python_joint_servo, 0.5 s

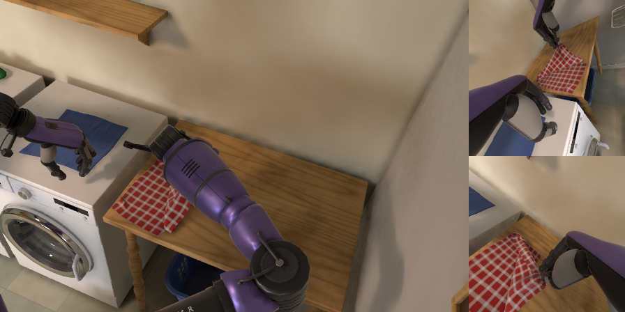R joints 112 50 -101 112 66 -72 68, 802 -314 166, -1 -1 -100, 100 -3 -1, 0, tips 24 70 217, 38 92 221, 8 87 218, -22 88 213, -48 92 191. L joints 98 40 -90 117 70 -61 41, 694 81 121, -1 0 -100, -74 67 0, 40, tips 26 -49 217, 36 -115 220, 7 -115 219, -22 -116 213, -48 -120 191. Torso joints 380. Camera -43 -713 1222, 68 19 -70, 36 -93 9
right.servo_j([1.947, 0.880, -1.771, 1.954, 1.149, -1.248, 1.190])
right.gripper.move(0.000)
right.move_thumb(0.024, 0.070, 0.217)
right.move_index(0.038, 0.092, 0.221)
right.move_middle(0.008, 0.087, 0.218)
right.move_ring(-0.022, 0.088, 0.213)
right.move_little(-0.048, 0.092, 0.191)
left.servo_j([1.715, 0.691, -1.570, 2.040, 1.219, -1.065, 0.718])
left.gripper.move(0.040)
left.move_thumb(0.026, -0.049, 0.217)
left.move_index(0.036, -0.115, 0.220)
left.move_middle(0.007, -0.115, 0.219)
left.move_ring(-0.022, -0.116, 0.213)
left.move_little(-0.048, -0.120, 0.191)
torso.move(0.380)

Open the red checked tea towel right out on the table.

right.servo_j([1.938, 0.993, -1.767, 1.927, 1.249, -1.085, 0.852])
right.move_thumb(0.029, 0.094, 0.209)
right.move_index(0.035, 0.074, 0.214)
right.move_middle(0.008, 0.084, 0.216)
right.move_little(-0.048, 0.093, 0.191)
left.servo_j([1.690, 0.452, -1.600, 1.934, 1.059, -1.139, 0.978])
left.move_index(0.036, -0.115, 0.219)
